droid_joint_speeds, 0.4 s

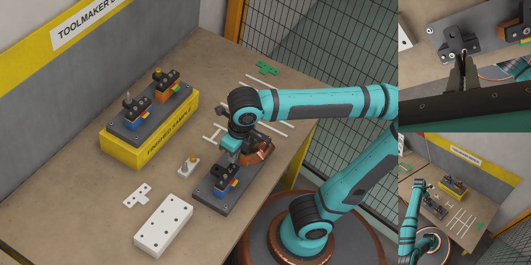R joints -31 -26 116 -1 89 -135, 349 167 165, 2 -1 -100, -24 -97 0, 6. Camera 147 1043 1292, 22 -62 -76, -91 -41 7

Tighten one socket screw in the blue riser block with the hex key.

[0.00, 0.00, 0.01, 0.00, -0.01, 0.00, 1.00]
